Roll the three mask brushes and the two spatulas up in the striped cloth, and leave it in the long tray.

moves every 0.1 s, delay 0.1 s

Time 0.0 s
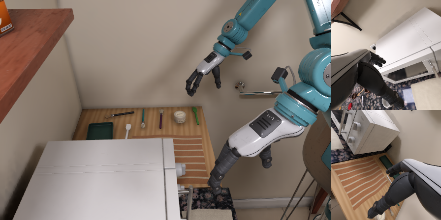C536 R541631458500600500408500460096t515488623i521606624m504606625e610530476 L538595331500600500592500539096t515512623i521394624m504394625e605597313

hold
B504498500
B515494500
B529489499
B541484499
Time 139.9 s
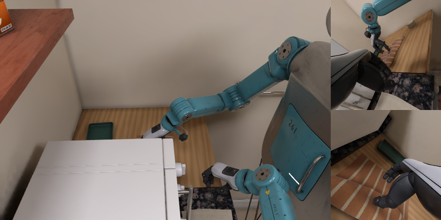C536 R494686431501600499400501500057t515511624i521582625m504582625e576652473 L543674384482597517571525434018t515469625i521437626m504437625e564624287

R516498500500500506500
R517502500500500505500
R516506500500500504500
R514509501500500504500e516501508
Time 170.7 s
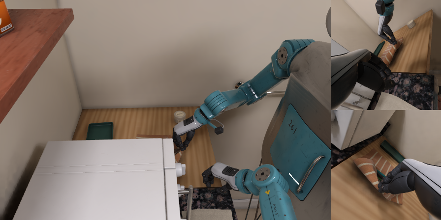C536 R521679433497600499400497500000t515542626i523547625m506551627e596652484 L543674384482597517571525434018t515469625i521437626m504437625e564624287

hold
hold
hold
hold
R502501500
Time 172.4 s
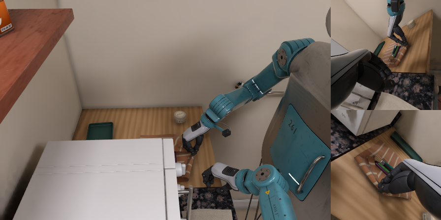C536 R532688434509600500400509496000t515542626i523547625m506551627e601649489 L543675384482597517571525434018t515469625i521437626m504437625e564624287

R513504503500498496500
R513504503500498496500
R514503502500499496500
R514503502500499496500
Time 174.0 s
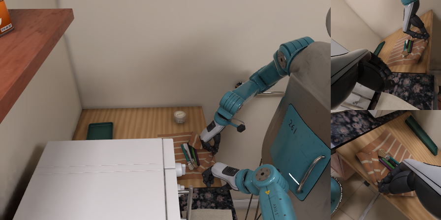C536 R553691439529596502405529492000t515542626i523547625m506551627e609643496 L543674384482597517571525434018t515469625i521437626m504437625e564624287

hold
hold
R499498500
R498496500500499500500
R496493500
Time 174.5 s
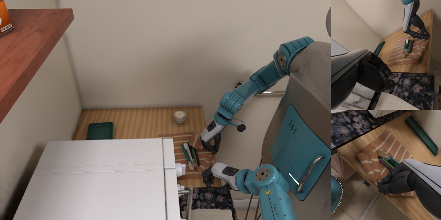C536 R553690439529596502405529492000t515542626i523547625m506551627e609643496 L543674384482597517571525434018t515469625i521437626m504437625e564624287

R494491500
R492489500500499499500
R491487499
R489488499500499500500
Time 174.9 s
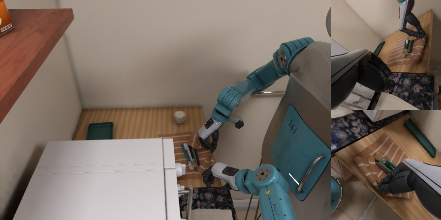C536 R550686439530595502405530490000t515542626i523547625m506551627e606643496 L543674384482597517571525434018t515469625i521437626m504437625e564624287

R488490500500499502500
R486492500500499503500
R484493500500499504500
R484494499499500504500
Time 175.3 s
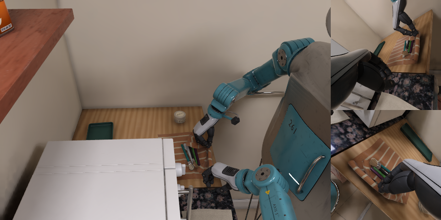C536 R545682439527596503404527489000t515542626i523547625m506551627e602644495 L543674384482597517571525434018t515469625i521437626m504437625e564624287

R484495499499500504500
R485496499499499504500
R484496500500499504500
R485497500500500504500
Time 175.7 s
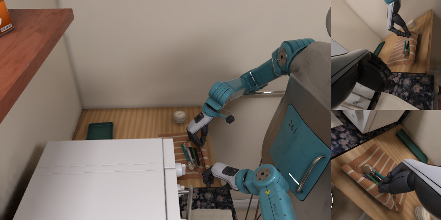C536 R538680438521598502403521488000t515542626i523547625m506551627e598644494 L543674384482597517571525434018t515469625i521437626m504437625e564624287

R485500499500500504500
R485503498499500504500
R484506498499500504500
R484507497500500504500
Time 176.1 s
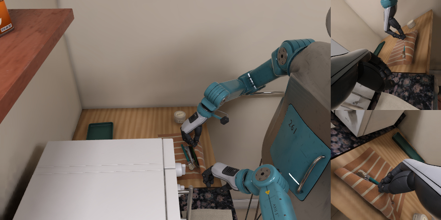C536 R531680438516599501402516488000t515542626i523547625m506551627e596645493 L543674384482597517571525434018t515469625i521437626m504437625e564624287

R485508498500500503500
R487509499499500503500
R488510499499500504500
R489511499500500504500
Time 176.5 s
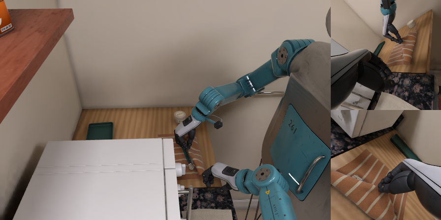C536 R525684437511599501401511488000t515542626i523547625m506551627e594647491 L543674384482597517571525434018t515469625i521437626m504437625e564624287

R490512499500500503500
R491512500
R493511500500500502500
R494509500
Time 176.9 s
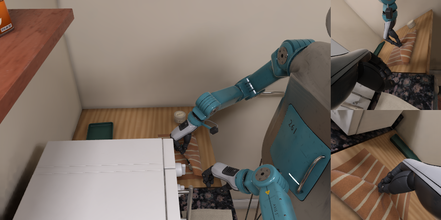C536 R520689437508600501401508488000t515542626i523547625m506551627e594648489 L543674384482597517571525434018t515469625i521437626m504437625e564624287

R496508500
R497505499499500501500
R498504500
R499502500
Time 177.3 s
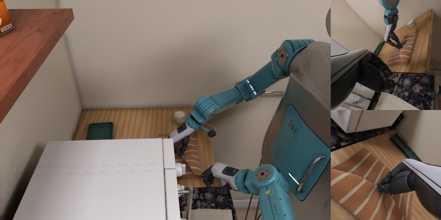C536 R519692437506600500401506488000t515542626i523547625m506551627e595649488 L543674384482597517571525434018t515469625i521437626m504437625e564624287

hold
hold
hold
hold
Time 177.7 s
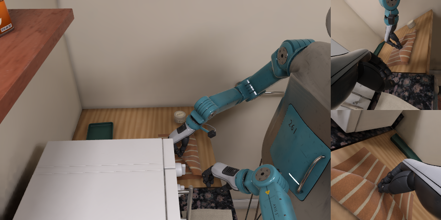C536 R518692437506600500401506488000t515542626i523547625m506551627e595649487 L543674384482597517571525434018t515469625i521437626m504437625e564624287

hold
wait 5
Rt500513495i499501500m498502499
Rt499497499i500505501m499505500
Rt499497499i500505501m499505500
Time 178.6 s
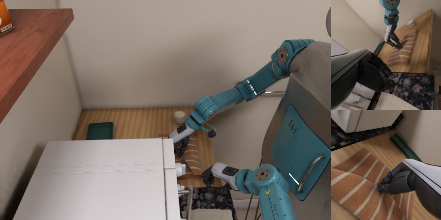C536 R518692437506600500401506488000t515542626i523548625m505552627e595649487 L543674384482597517571525434018t515469625i521437626m504437625e564624287

Rt499497499i499505501m500505500
Rt499496500i499505501m500505500
Ri499505501m500505500
Ri498505501m500505500
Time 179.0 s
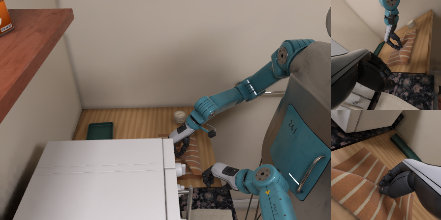C536 R518692437506600500401506488002t514539624i523555627m505558627e595649487 L543674384482597517571525434018t515469625i521437626m504437625e564624287

Rt500499500i498505501m500505500
Ri498505500m500505499
Ri499505500m500505499
Ri500505500m500505499
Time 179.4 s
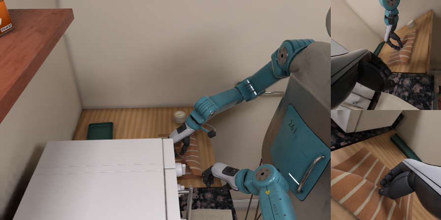C536 R518692437506600500401506488010t514537625i520561627m505564626e595649487 L543674384482597517571525434018t515469625i521437626m504437625e564624287

Ri500505500m500505499
Ri500505500m500506500
R500502500500500501500i500505500m500507500
R499503500500500502500i500505500m500507501
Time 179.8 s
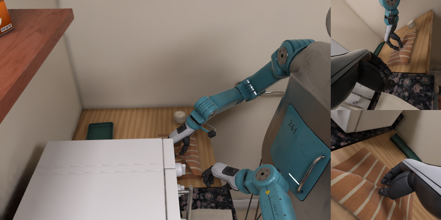C536 R518692437506600500401506488017t514537624i520567627m505570625e595649487 L543674384482597517571525434018t515469625i521437626m504437625e564624287

R500504500500500502500i500505500m500507500
R500504500500500502500i500505500m500507500
R500504500i501505500m500507500
Rm500507500
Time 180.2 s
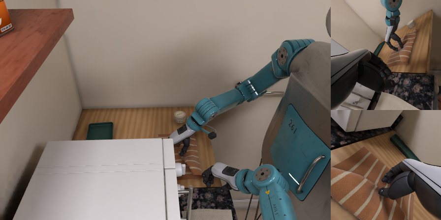C536 R518693437503600500401503488024t514537624i520572627m504579626e596650487 L543674384482597517571525434018t515469625i521437626m504437625e564624287

Ri501505500
R500502500
Ri501505499
Rm500501500
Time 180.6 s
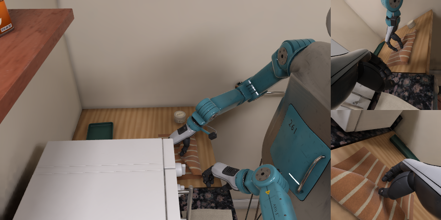C536 R518694437502600500401502488028t514537624i521574627m504586626e597650487 L543674384482597517571525434018t515469625i521437626m504437625e564624287

Ri500505499
Ri500507500
Ri500508500
Ri500507500
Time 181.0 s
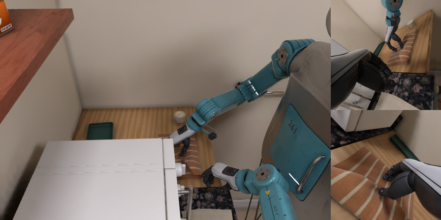C536 R518694437502600500401502488031t514537624i521579626m504586625e597650487 L543674384482597517571525434018t515469625i521437626m504437625e564624287

hold
hold
hold
hold
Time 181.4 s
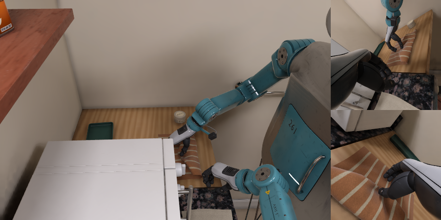C536 R518694437502600500401502488034t514537624i521586626m504586625e597650487 L543674384482597517571525434018t515469625i521437626m504437625e564624287

R500501500500500499500
R500501500500500498500
hold
hold
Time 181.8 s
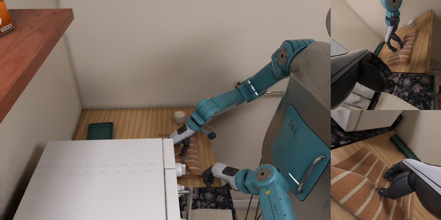C536 R518694437504600500401504488034t514537624i521586626m504586625e596650487 L543674384482597517571525434018t515469625i521437626m504437625e564624287

Rt499494500
Rt500493500
Rt500492500
Rt499491500
Rt498490500
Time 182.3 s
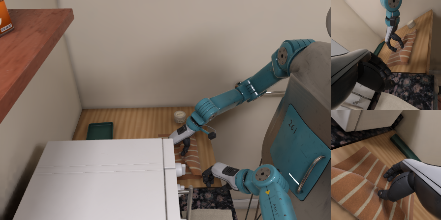C536 R518694437504600500401504488040t513531624i521586626m504586625e596650487 L543674384482597517571525434018t515469625i521437626m504437625e564624287

Rt498489500
Rt498488500
hold
hold
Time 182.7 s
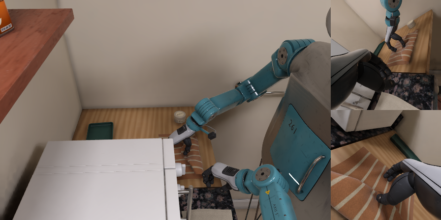C536 R518694437504600500401504488051t512520624i521586626m504586625e596650487 L543674384482597517571525434018t515469625i521437626m504437625e564624287

hold
hold
hold
Rt498489500
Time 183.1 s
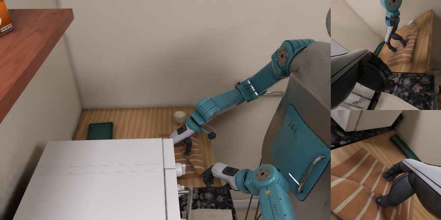C536 R518694437504600500401504488055t511516624i521586626m504586625e596650487 L543674384482597517571525434018t515469625i521437626m504437625e564624287

Rt498487501
Rt498488500
Rt498489500
Rt498490499
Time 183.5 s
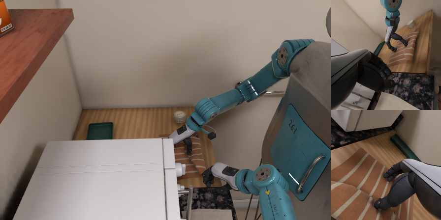C536 R518694437504600500401504488065t509506625i521586626m504586625e596650487 L543674384482597517571525434018t515469625i521437626m504437625e564624287

hold
hold
hold
hold
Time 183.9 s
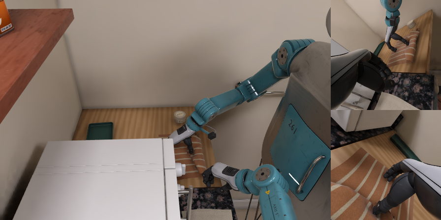C536 R518694437504600500401504488074t507497624i521586626m504586625e596650487 L543674384482597517571525434018t515469625i521437626m504437625e564624287

hold
Rt498489497
hold
hold
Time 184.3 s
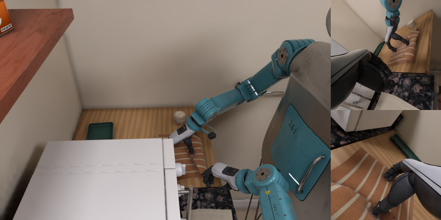C536 R518694437504600500401504488076t507495624i521586626m504586625e596650487 L543674384482597517571525434018t515469625i521437626m504437625e564624287

Rt499490496
Rt500495498
Rt500499500
Rt500503501
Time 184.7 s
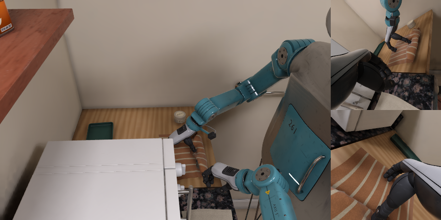C536 R518694437504600500401504488088t505483620i521586626m504586625e596650487 L543674384482597517571525434018t515469625i521437626m504437625e564624287

hold
hold
hold
hold
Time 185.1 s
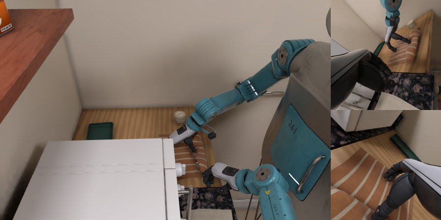C536 R518694437504600500401504488086t505485621i521586626m504586625e596650487 L543674384482597517571525434018t515469625i521437626m504437625e564624287

hold
hold
hold
hold
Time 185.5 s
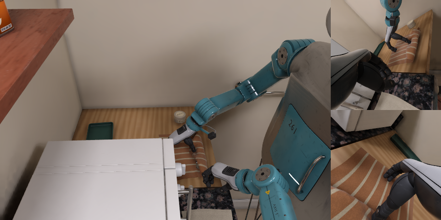C536 R518694437504600500401504488086t505485621i521586626m504586625e596650487 L543674384482597517571525434018t515469625i521437626m504437625e564624287

hold
hold
hold
hold
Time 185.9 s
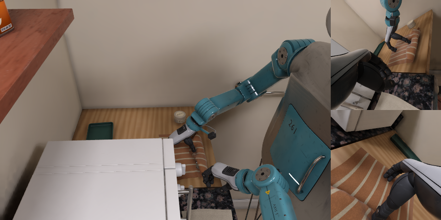C536 R518694437504600500401504488086t505485621i521586626m504586625e596650487 L543674384482597517571525434018t515469625i521437626m504437625e564624287

hold
hold
hold
hold
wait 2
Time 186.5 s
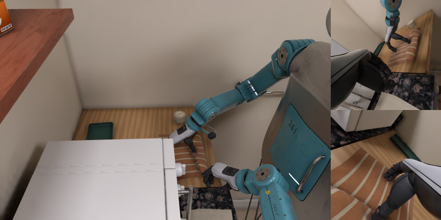C536 R518694437504600500401504488086t505485621i521586626m504586625e596650487 L543674384482597517571525434018t515469625i521437626m504437625e564624287

hold
hold
hold
hold
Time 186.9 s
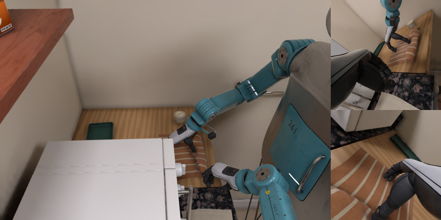C536 R518694437504600500401504488086t505485621i521586626m504586625e596650487 L543674384482597517571525434018t515469625i521437626m504437625e564624287

hold
hold
hold
hold
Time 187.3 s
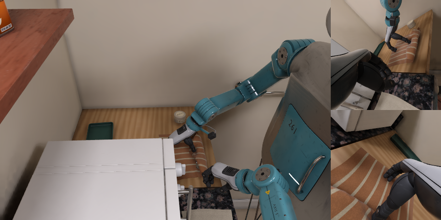C536 R518694437504600500401504488086t505485621i521586626m504586625e596650487 L543674384482597517571525434018t515469625i521437626m504437625e564624287

hold
hold
hold
hold
